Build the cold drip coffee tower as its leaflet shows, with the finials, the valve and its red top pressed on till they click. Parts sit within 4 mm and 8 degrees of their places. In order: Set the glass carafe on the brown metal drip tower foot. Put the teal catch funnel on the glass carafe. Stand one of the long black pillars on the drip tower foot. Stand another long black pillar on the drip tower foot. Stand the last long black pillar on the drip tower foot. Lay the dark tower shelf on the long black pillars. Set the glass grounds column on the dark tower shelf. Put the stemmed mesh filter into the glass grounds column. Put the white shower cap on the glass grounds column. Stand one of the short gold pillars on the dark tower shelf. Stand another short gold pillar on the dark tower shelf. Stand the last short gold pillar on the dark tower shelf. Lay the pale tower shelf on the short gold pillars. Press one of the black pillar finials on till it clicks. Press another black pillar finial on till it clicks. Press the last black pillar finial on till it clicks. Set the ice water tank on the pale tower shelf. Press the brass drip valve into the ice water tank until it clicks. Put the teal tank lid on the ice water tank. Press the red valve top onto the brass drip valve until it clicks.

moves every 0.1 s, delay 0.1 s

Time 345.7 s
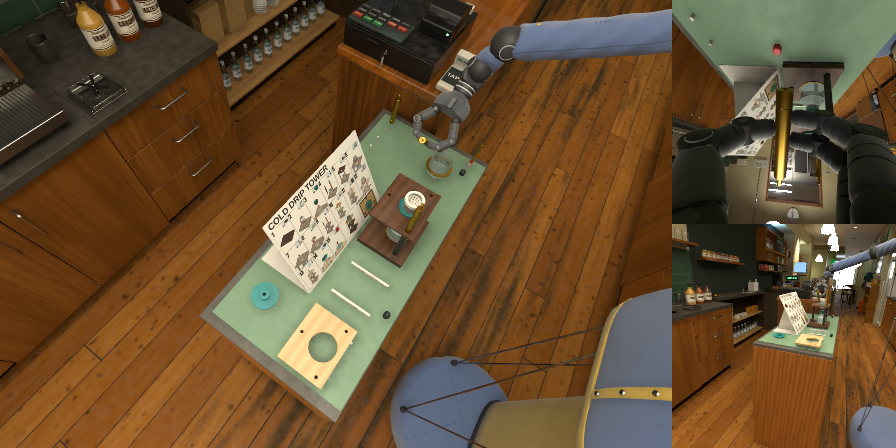C562 R587706432448564444575503434014t500480659i515517660m485517660e724600431

R512488471488508513500
R512489470488509513500
R512489469489509513500
R512489469489508513500
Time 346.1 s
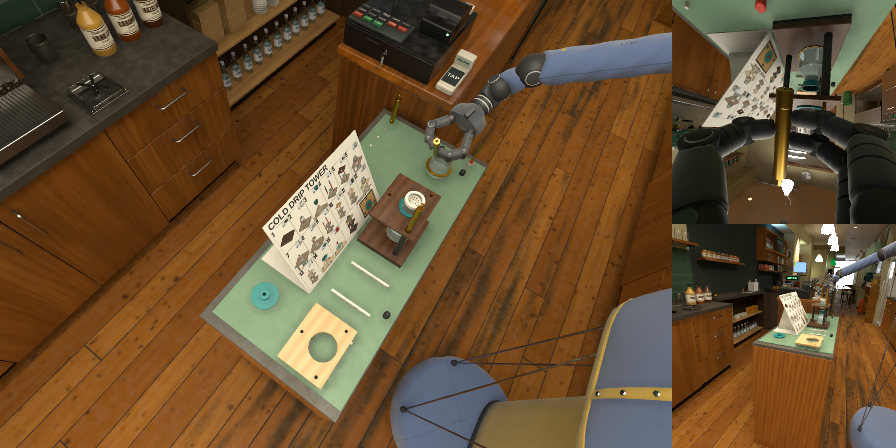C562 R592701421431544443565504424014t500480659i515517660m485517660e742603424

R512490469488508513500
R512490469488508513500
R510490469489508513500
R507493472489508513500
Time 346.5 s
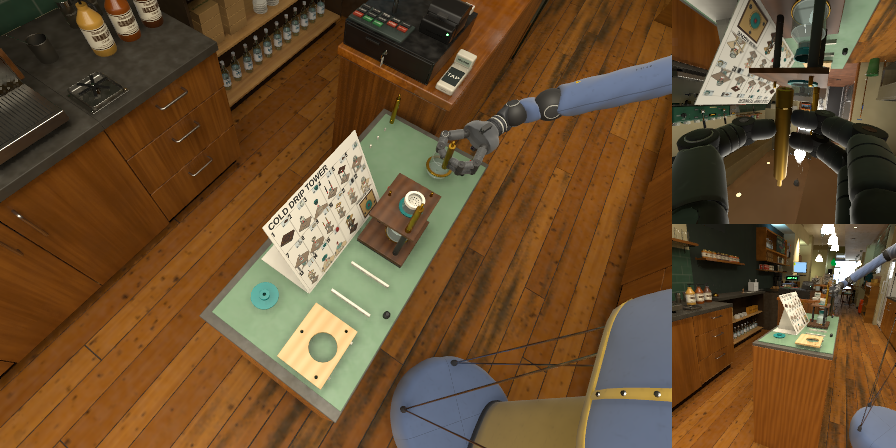C562 R596697409419524446556503417014t500480659i515517660m485517660e751603420

R503496475490507512500
R496497477493505508500
R490499479496503505500e486511506
R485502481e483513506
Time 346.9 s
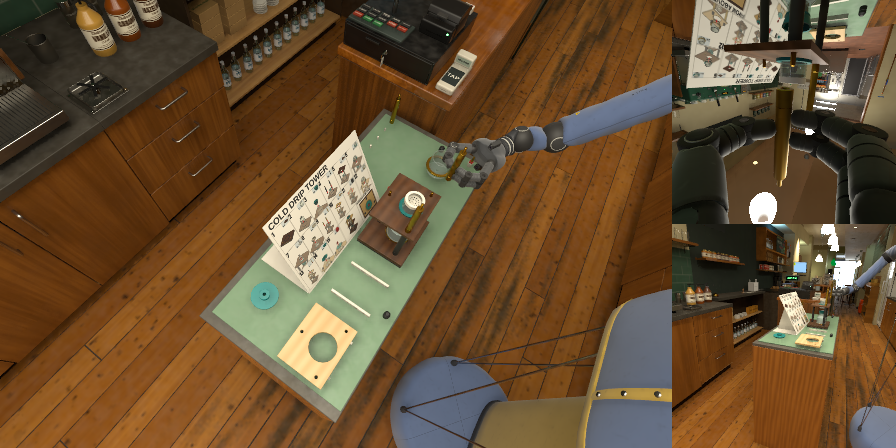C562 R597693397411502454546500411014t500480659i515517660m485517660e751607419

R481502484e485511506
R482504486499500500500
R485502490
R492501493
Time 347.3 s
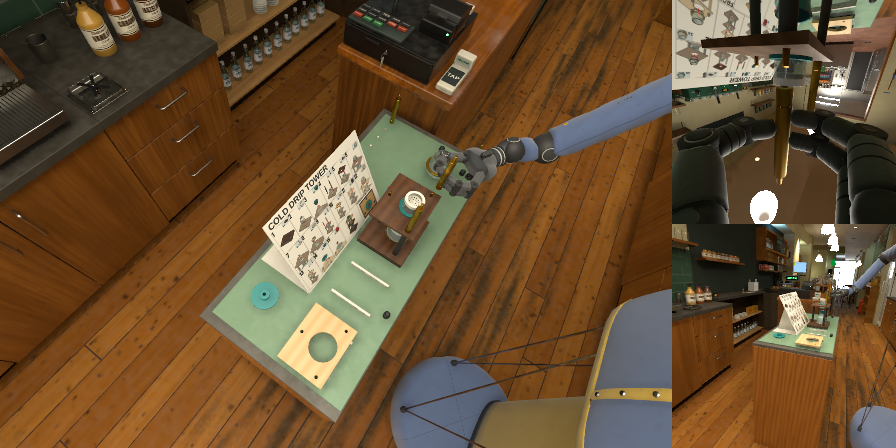C562 R589695391411499455545499411014t500480659i515516660m485516660e744612422

hold
hold
hold
R501501499
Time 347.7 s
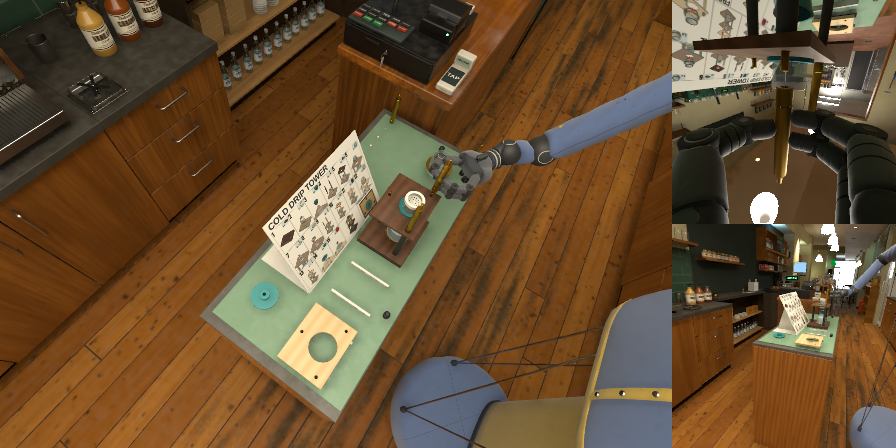C562 R587695390411499455545499411014t500480659i515516660m485516660e742613423

R502504500
R501505500
R500504499
hold
